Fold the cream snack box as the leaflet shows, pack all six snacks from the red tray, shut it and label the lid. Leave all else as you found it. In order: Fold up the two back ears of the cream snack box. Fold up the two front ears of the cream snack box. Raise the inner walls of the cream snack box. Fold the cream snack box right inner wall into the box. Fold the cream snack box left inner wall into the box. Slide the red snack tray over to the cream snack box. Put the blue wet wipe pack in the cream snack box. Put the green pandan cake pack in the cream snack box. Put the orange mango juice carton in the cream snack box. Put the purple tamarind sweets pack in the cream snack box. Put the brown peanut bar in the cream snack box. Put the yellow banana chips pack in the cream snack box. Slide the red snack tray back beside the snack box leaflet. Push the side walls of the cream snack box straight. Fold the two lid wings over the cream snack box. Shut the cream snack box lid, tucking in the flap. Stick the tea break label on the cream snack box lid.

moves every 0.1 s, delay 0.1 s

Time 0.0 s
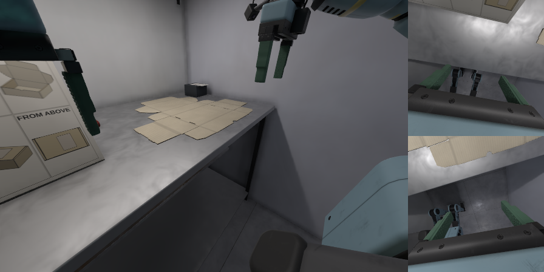C528 R542509338500600500569500573110e602491306 L454520279500600500569500573110e424501218 E452528

hold
R500499500 L500499500
R500496500e501496499 L500495500e501496499
R501491499e501491499 L501491499e502491499
R501487499e502486498 L501487499e503487498
R501484499e502482497 L501485500e504484498
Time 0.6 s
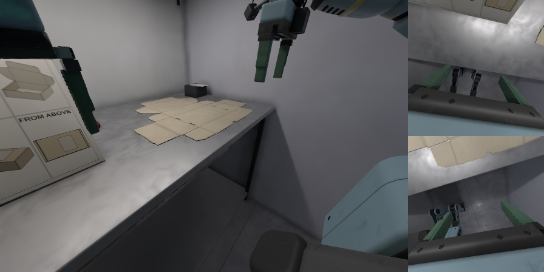C528 R542509338500600500569500573110e601490306 L453520280500600500569500573110e424500218 E452528

R500481500e502478497 L501481500e505480497
R500478500e502475496 L501478499e505478497
R501475499e501473496 L500474499e507476497
R501473499e500473495 L500473500e508476498
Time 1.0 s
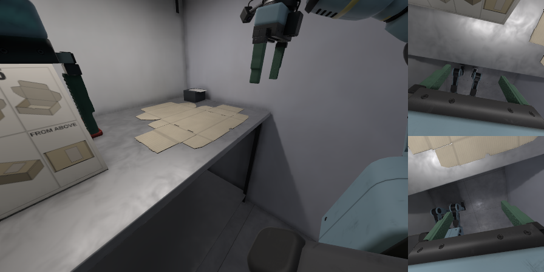C528 R540510341500600500569500573110e599489307 L451521282500600500569500573110e424500219 E452528

R500475500501500501500e500474496 L500475500501500501500e507477498
R499478501e501476497 L500478500e505479498
R500480500500500500500e501476497 L500480500e505479498
R500481500e501477498 L500482500e505479498
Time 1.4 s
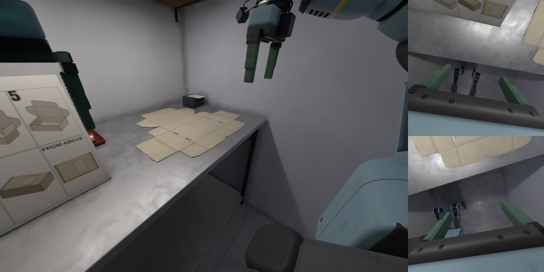C528 R537510343499600501569500573110e596489308 L448521284499600501569500573110e424501221 E452528

R500481500e501477498 L500481500e505479498
R500480500e501477498 L500479500e506479498
R500480500e500477497 L500480500e505479499
R500481500e500478498 L499481500e505480498
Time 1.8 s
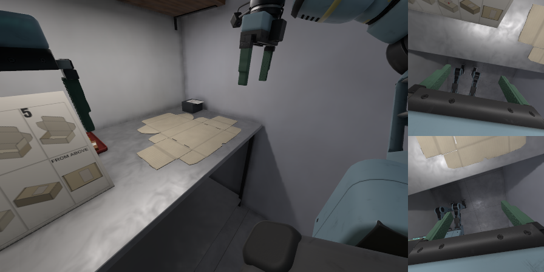C528 R534511345499600500569500573110e594489309 L446522287499600501569500573110e424503222 E452528

R500481500e500479498 L499481501e505481499
R499481501e500479498 L500481501e505481499
R499479501e499478498 L500479500e505479499
R500479500e500478498 L499479500e505479498
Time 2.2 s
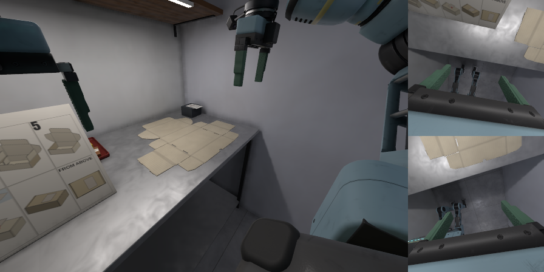C528 R532512348499600500569500573110e591489310 L444523289499600501569500573110e424503223 E452528

R500478500e500478498 L500479500e506479499
R500480500e499479498 L500480500e505479499
R500481500e500480498 L500480500e505480499
R500481500e500480499 L500481500e505480499
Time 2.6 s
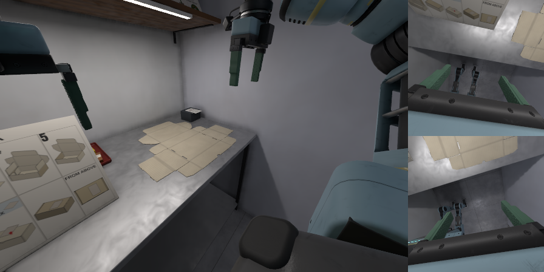C528 R530512349499600500569500573110e589489311 L442523291499600501569500573110e424504224 E452528

R500479500e499479498 L500479500e505479499
R500479500e499479498 L500480500e505480499
R500481500e500480499 L500481500e504481499
R500481500e500480499 L500481500e504480499
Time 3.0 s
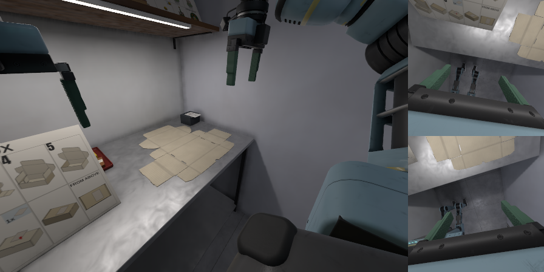C528 R529512351499600500569500573110e587489312 L440523292499600501569500573110e424504226 E452528

R500479501e499479499 L500479500e505479499
R500479500e499479498 L500479500e505479499
R500478500e499479498 L500478500e506479500
R500480500e500479499 L500480500e505480500
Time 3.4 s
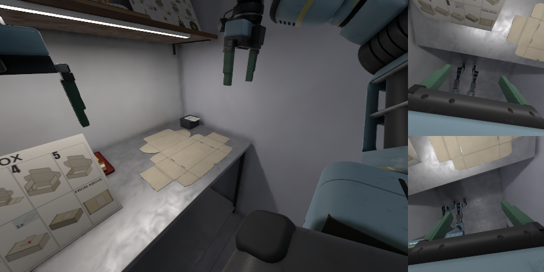C528 R527512353499600500569500573110e585489313 L438524294499600501569500573110e425504227 E452528

R500479500e500478498 L500479500e505479499
R500480500e500478498 L500479500e505479499
R500479500e500478498 L500479500e506479499
R500480500e500478499 L500480500e506479499
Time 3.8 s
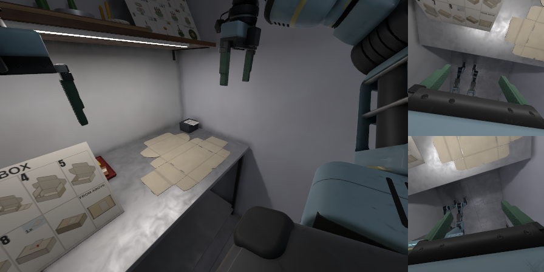C528 R525513355499600500569500573110e582489314 L436524296499600501569500573110e425504229 E452528

R499481500e501478499 L500482500e505480499
R499484500e502479499 L499485500e503482499
R499488501e502482500 L499489501e503484499
R499493501e501488500 L499493501499500499500e503490500
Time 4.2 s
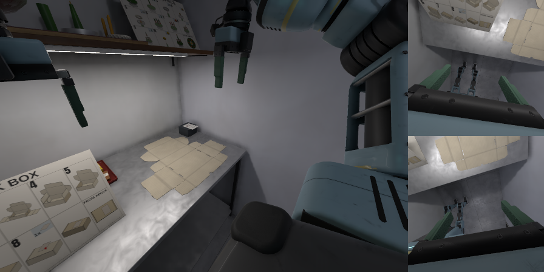C528 R521516358499600500569500573110e580491317 L433527299499600501569500573110e423507231 E452528

L499497501e503496502
R500500501 L499500501
R500500501500500500500 L500499500
hold
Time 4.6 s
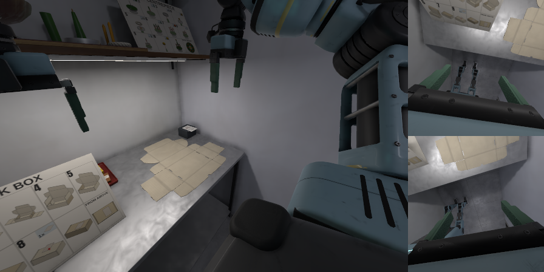C528 R520518359500600500569500573110e578492318 L431530300500600499569500573110e423509232 E452528

hold
hold
hold
R502500501
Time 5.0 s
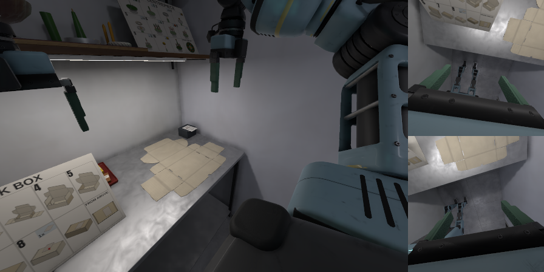C528 R520518359500600500569500573110e578492318 L431529300500600500569500573110e423509232 E452528

R506501503
R510502505500499502500
R514503508500499503500
R518505511501499503500
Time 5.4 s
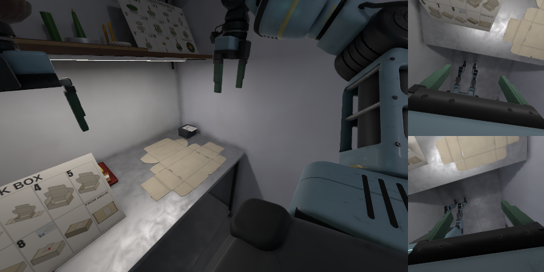C528 R524519361497600500568502573110e582495319 L431529300500600500569500573110e423509232 E452528

R521508513501498503500
R523511513501497504500e521515501
R525514514501497505500e523518501
R526518516501496505500e523523503
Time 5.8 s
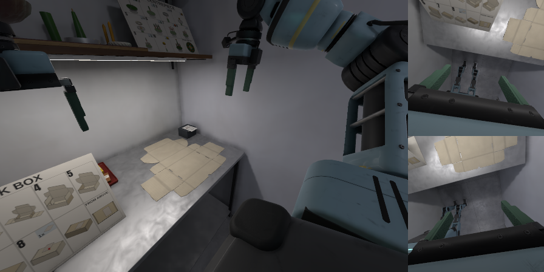C528 R534523367491600502565504576110e591501320 L431529300500600500569500573110e423509232 E452528

R526522517501495505500e523527505
R524526517501494506500e523531505
R521530516501493506500e521535506
R517535515501491506500e518539508
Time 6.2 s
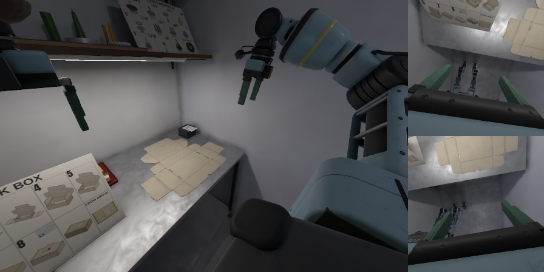C528 R544535374482598502557509582110e600515322 L431529300500600500569500573110e423509232 E452528

R511537514502490507500e515541509
R504540513502488507500e511543509
R496542512502487506500
R488544511503486506500
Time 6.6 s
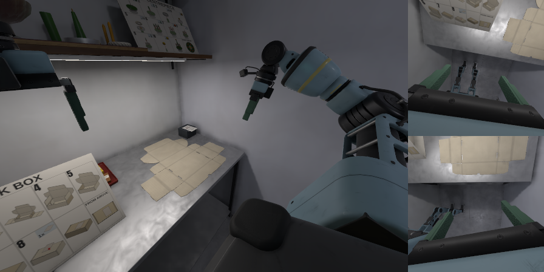C528 R546552380472596501541511591110e605534326 L431529300500600500569500573110e423509232 E452528

R481545510503487506500
R473547509502489504500e487545514
R468547509501493502500e482537513
R464545509500499501500e475540514
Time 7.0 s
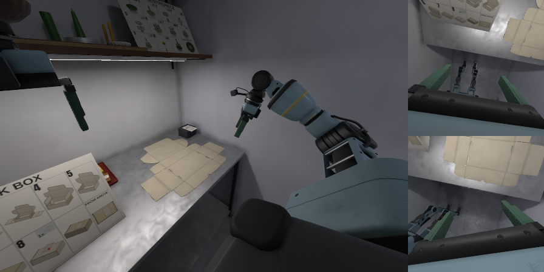C528 R536572384466594499525510596110e600554332 L431529300500600500569500573110e423509232 E452528

R461545508497504500500e469541514
R460543508496508498500e464537513
R459539507495510497500e461533511
R457535503495511497500e459530509
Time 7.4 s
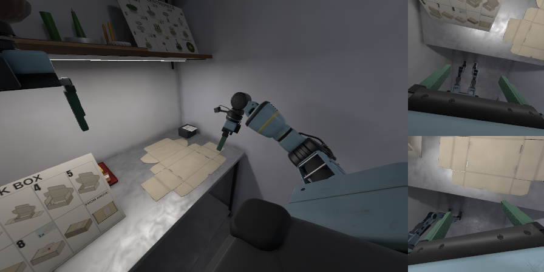C528 R518590388468595496534515593110e584570338 L431529300500600500569500573110e423509232 E452528

R455533500496510497500e458527507
R453528497497509496500e457522505
R452523494498508496500e456518503
R452519492499507496500e456515501
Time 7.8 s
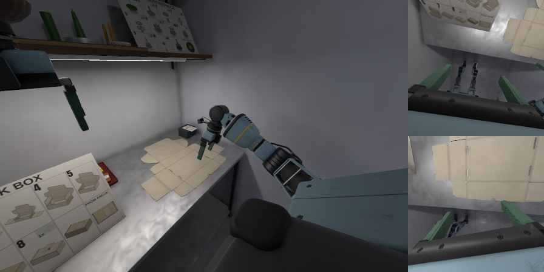C528 R498603387472596495548518586110e565580341 L431529300500600500569500573110e423509232 E452528

R454515490500507495500e458511500
R455511488501506495500e460508499
R457507488502505496500e462506497
R460504487502504497500e464504496
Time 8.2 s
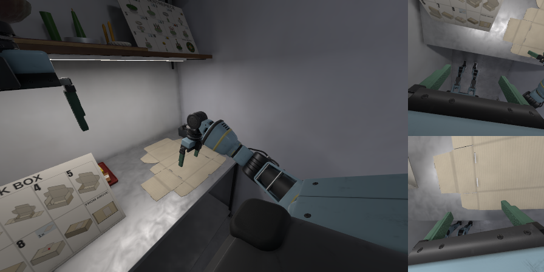C528 R479608382479598498556514581110e548584341 L431529300500600500569500573110e423509232 E452528

R464502487502504497500e468502495
R468501488503503497500e471501495
R472499489503503498500e475500495
R476499490503503499500e479499495
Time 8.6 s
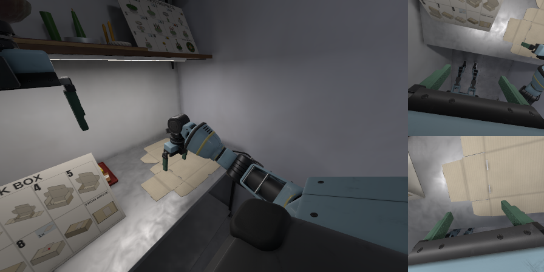C528 R465608378483599503561508579110e535584339 L432529300500600500569500573110e423509232 E452528

R481498491502502499500e483499495
R485498493502501499500
R490499495
R494499497
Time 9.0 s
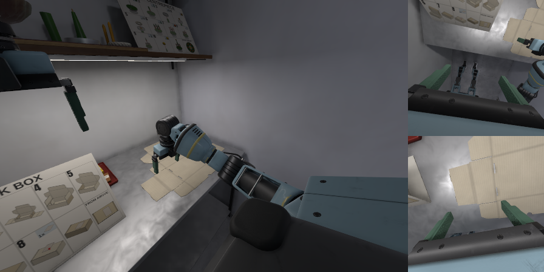C528 R457608375485599506563505578110e528584338 L431529300500600500569500573110e423509232 E452528

hold
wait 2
B500499500
B502497500
B504493500
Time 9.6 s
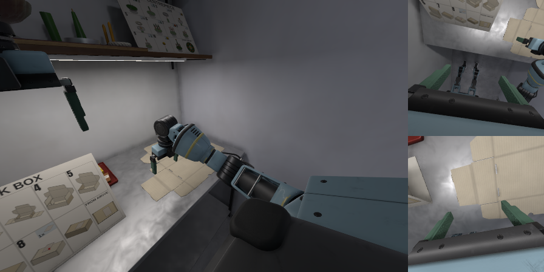C528 R457608374484599506563505578110e528584338 L431529300500600500569500573110e423509233 E452528

B506489499
B507484499
B509481499
B511478499
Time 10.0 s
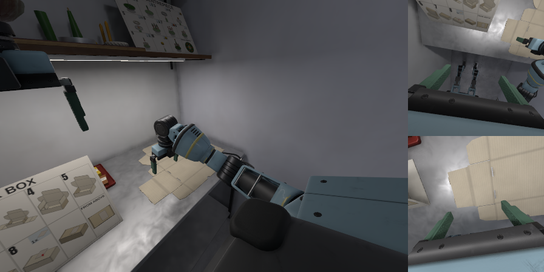C528 R457608374485599506563505578110e529584339 L431529300500600500569500573110e423509234 E452528

B513475499
B514472499
B516469498
B517467498
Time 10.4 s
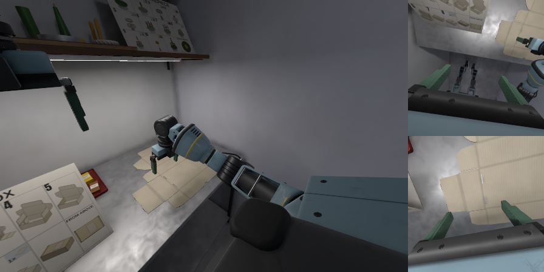C528 R457608374485599506563505578110e529584340 L431529300500600500569500573110e423509234 E452528

B517465498
B518464498
B519463498
B519462498
